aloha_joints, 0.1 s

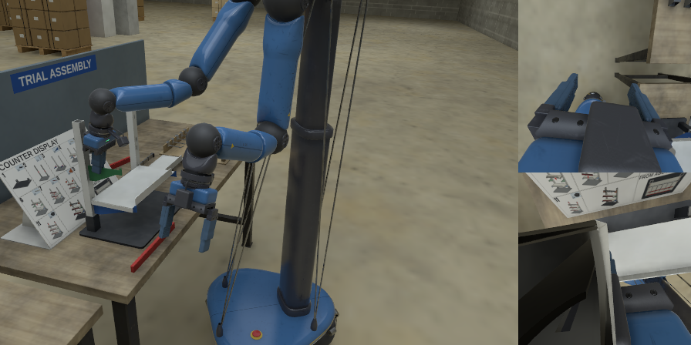R joints -30 34 60 -10 -88 61, 596 39 980, 18 -10 -98, -51 -86 0, 2. L joints 45 0 112 0 -92 6, 377 513 1008, 24 25 -94, 77 -64 3, 94. Torso joints 831. Base. Camera 438 1292 1537, -25 -87 -42, -97 26 4
[0.780, -0.005, 1.959, -0.007, -1.601, 0.099, 1.00, -0.525, 0.591, 1.044, -0.177, -1.534, 1.059, 0.02, 0.831, 0.000, 0.000, 0.000]

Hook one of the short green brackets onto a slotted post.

[0.776, -0.004, 1.957, -0.010, -1.601, 0.102, 1.00, -0.522, 0.598, 1.026, -0.180, -1.522, 1.061, 0.00, 0.831, 0.000, 0.000, 0.000]
